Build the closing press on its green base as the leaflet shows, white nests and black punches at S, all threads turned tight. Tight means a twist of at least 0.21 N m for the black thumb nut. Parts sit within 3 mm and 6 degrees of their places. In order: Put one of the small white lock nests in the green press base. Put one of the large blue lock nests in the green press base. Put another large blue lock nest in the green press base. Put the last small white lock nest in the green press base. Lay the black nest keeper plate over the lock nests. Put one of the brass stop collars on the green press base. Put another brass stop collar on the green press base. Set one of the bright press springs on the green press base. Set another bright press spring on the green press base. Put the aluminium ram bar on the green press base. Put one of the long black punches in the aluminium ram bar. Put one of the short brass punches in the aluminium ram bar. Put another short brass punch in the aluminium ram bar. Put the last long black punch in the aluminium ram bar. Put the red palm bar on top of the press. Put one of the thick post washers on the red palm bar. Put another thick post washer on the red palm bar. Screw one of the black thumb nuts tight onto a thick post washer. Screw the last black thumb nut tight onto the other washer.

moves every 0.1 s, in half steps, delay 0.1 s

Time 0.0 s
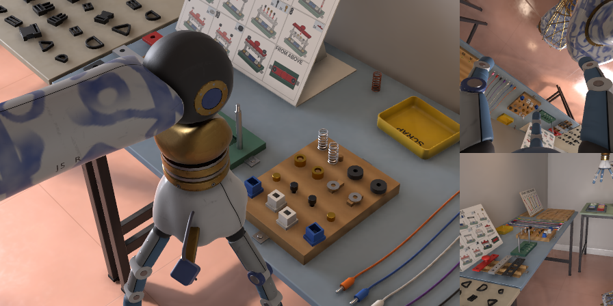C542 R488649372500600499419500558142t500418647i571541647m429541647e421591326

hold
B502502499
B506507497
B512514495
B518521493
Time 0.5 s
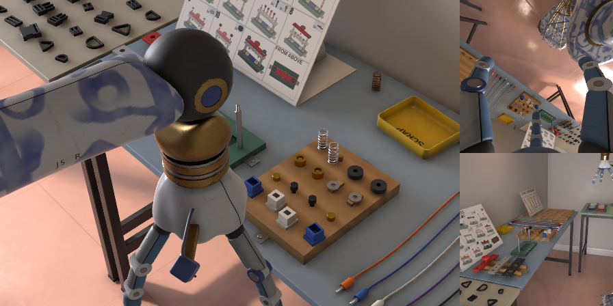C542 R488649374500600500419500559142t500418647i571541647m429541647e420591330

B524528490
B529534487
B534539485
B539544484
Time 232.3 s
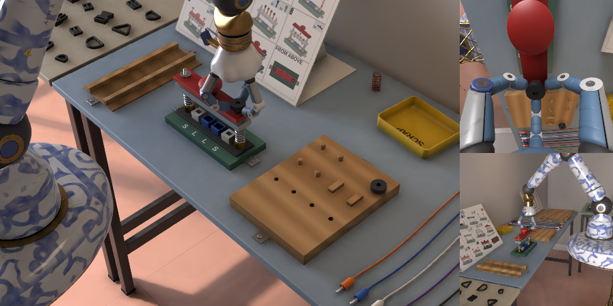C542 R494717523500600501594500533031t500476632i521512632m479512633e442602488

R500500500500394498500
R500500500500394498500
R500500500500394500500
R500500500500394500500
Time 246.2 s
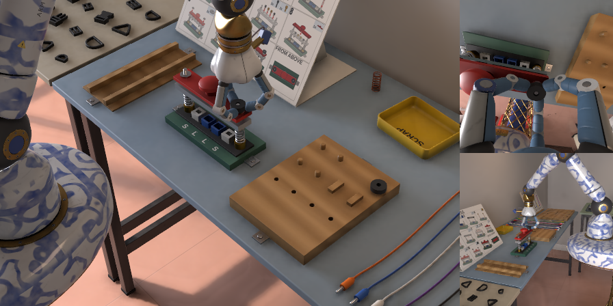C542 R494718523500600501540501409024t500480632i517510632m485514632e437604497

Rt500498499i501501499m498500499
Rt500497499i502502499m497500499
Rt500498500
Ri501501500m498500500
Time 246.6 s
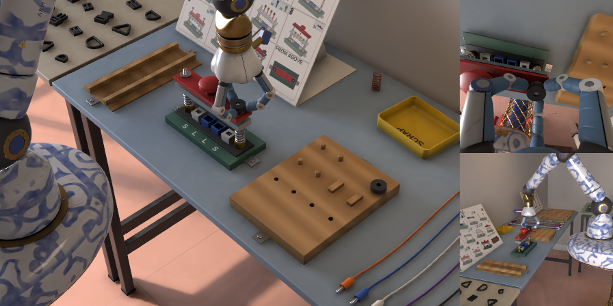C542 R494718523500600501540501408030t500476631i519512631m481514631e437604497

hold
Rt500499501i501500501m499499501
Ri502500501m499499501
Ri502500501m498499501
Rm499499501
hold
R500496500
R500480500
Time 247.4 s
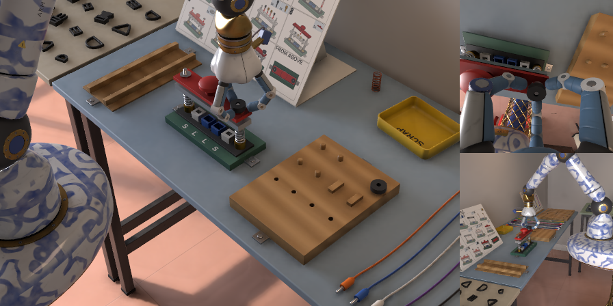C542 R494718523500600501540501408033t500475632i521512632m479513633e437604497

R500462500t500498501i502502501m498501500
R500450498
R502448498500498500500
R517466491500484500500t500499500i501500500m499500500
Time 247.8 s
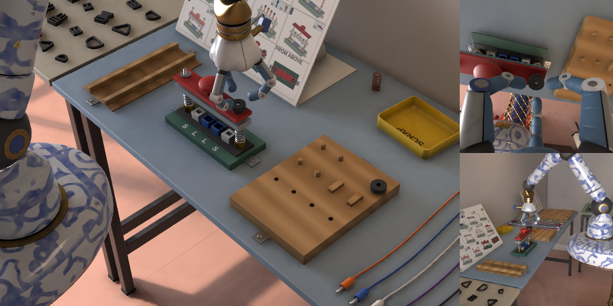C542 R494710523500600501540501409037t500474633i523513633m477514633e434601494

R535488482500466500500
R562508467498442500500
R580514456498424500500
R583518452500420500500
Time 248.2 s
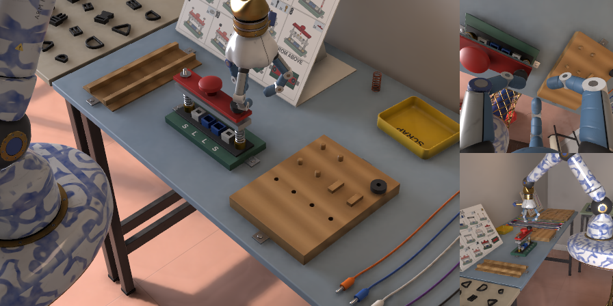C542 R506709517499600500572501431037t500473633i523513633m477514633e442604491

R579520454500422498500
R583524454500418498500
R591526451500410498500
R597530445500406498500
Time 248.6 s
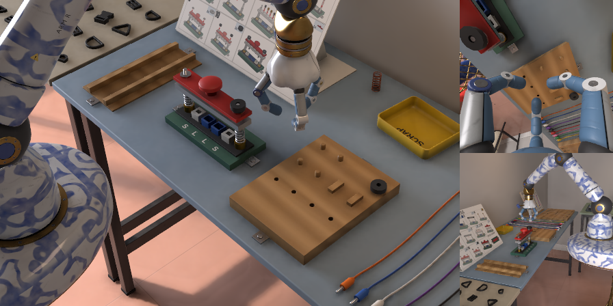C542 R521713509499600500597501477037t500473633i523513633m477514633e452609488

R595528445500404498500
R595528447500404498500
R595528447500406498500
R585526453500414498500
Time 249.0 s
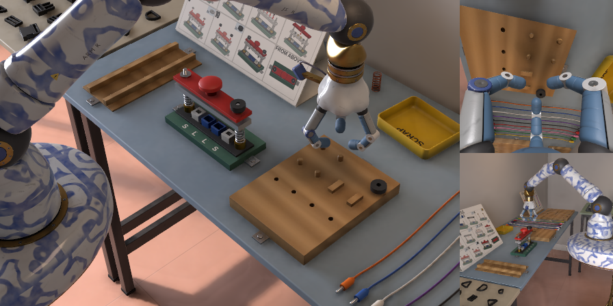C542 R544720496498600500586501552038t500473633i523513633m477514633e472625478

R572524460500424496500
R552528471500446496500
R533534482500468498500
R516532493500486498500
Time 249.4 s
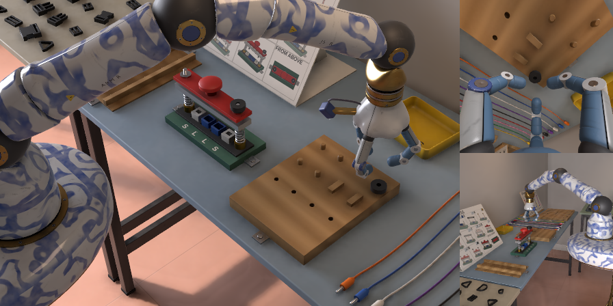C542 R556726489499600500557500582038t500473633i523513633m477514633e481637473

R506524498
R500512500
R500504500
hold
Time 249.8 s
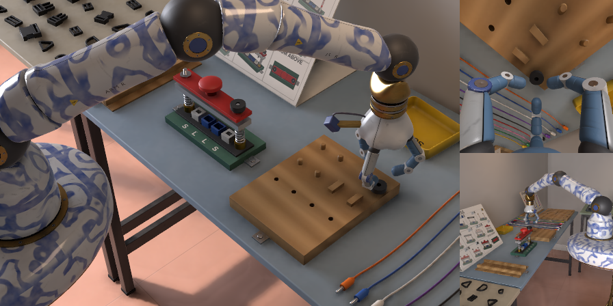C542 R557729489500600500556500583038t500473633i523513633m477514633e482639473

hold
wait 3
R500512500500498500500
R502528502
R502538502
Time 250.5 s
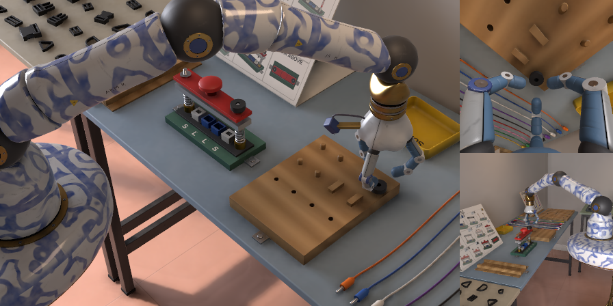C542 R557732489500600500555500583038t500473633i523513633m477514633e482641473

R502540500
R500534500
R500522500
R500510500
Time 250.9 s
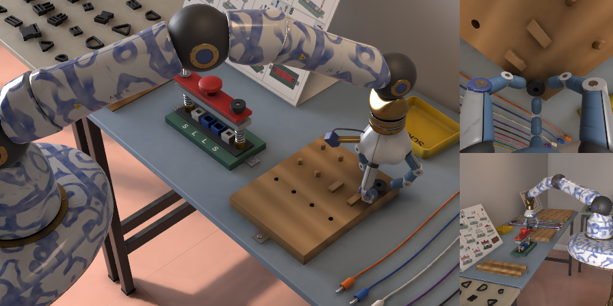C542 R557739489500600500555500583038t500473633i523513633m477514633e484645473

hold
hold
Rt500503500i497499500m503498500
Rt500506500i496498500m505497500
Ri496498500
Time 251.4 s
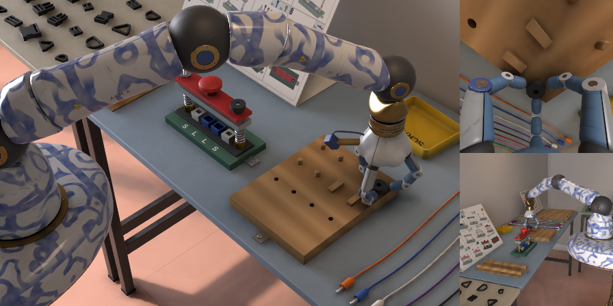C542 R557739489500600500555500583035t500474633i522513633m478513633e484645473

Rt500504500i496497500m505497500
Rt500503500i496497500
Rt500503500m501500500
Rt500505496i491495494m510494493
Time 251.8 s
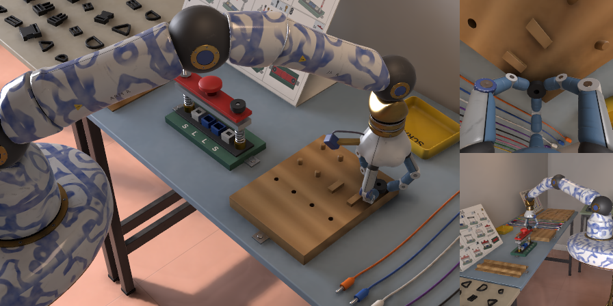C542 R557739489500600500555500583026t500479633i518510633m482510634e484645473

Rt500512491i482490486m518489485
Rt500511492i483491487m517490487
Rt500508495i487493492m513493492
Ri488493492m512494493
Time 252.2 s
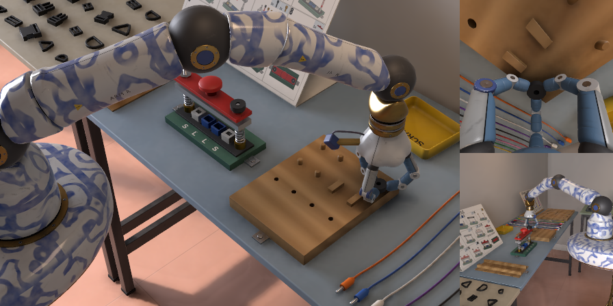C542 R557739489500600500555500583022t500480631i517510631m484509631e484645473

hold
Rt500507495
R498496500
R498482502
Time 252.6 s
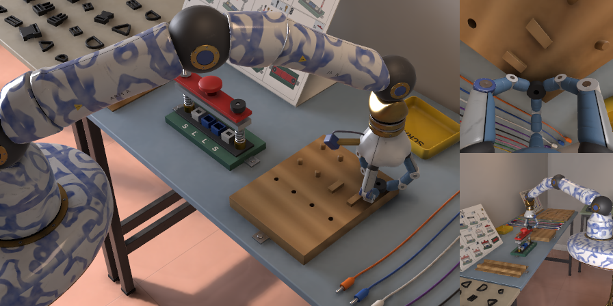C542 R557739489500600500555500583023t500480631i517509631m484509631e484645473

R494466504500498500500
R479458515500484500500t500508496
R460456528500466500500
R442456543498448502500t500509495i486493491m513493492
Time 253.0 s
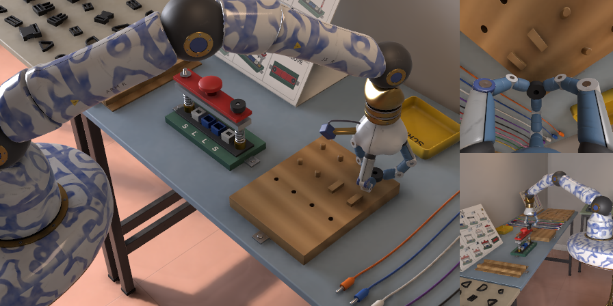C542 R553731492500600500545500589023t500480631i517509631m484509631e480636474

R427456554498436502500t500510494i485492489m514492490
R419456560500430502500i485492490m514492491
R417456560500428502500
R417456560500428502500
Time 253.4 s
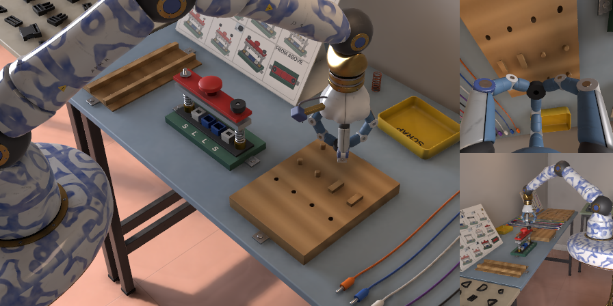C542 R539723502500600500504500600022t500480631i517509631m484509631e473624475

R417456562500428502500
R417454562500428502500
R419456560500428502500
R417460562500428502500
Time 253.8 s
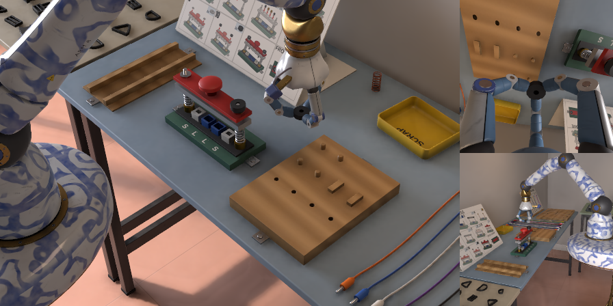C542 R519713517500600500447500585022t500480631i517509631m484509631e460610476

R414466563500426502500
R414474563500426502500
R412480563500424502500
R410486565500424500500
